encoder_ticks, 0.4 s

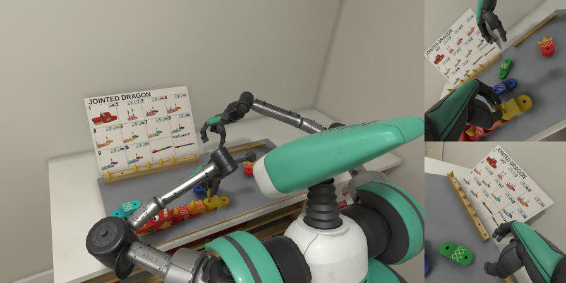R joints 121 27 -84 74 84 -66 20, 701 -37 135, 0 2 -100, 87 50 1, 55, tips 15 12 124, 24 82 125, 6 82 126, -10 40 66, -22 39 59. L joints 99 43 -63 131 57 -103 77, 496 75 89, -1 -3 -100, -100 -1 1, 9, tips 15 -34 124, 24 -58 125, 6 -59 125, -10 -42 56, -22 -42 51. Torso joints 80. Base. Camera -130 419 726, 75 -41 -53, -45 -89 6
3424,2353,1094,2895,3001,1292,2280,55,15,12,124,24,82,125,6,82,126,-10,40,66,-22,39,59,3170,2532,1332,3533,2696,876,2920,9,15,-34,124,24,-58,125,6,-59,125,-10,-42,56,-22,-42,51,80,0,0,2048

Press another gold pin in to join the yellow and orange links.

3424,2353,1094,2894,3001,1292,2279,54,15,12,125,24,82,125,6,81,126,-10,40,66,-22,40,59,3152,2541,1321,3538,2677,890,2921,0,17,-50,119,22,-51,123,6,-50,122,-10,-42,56,-22,-42,51,80,0,0,2048
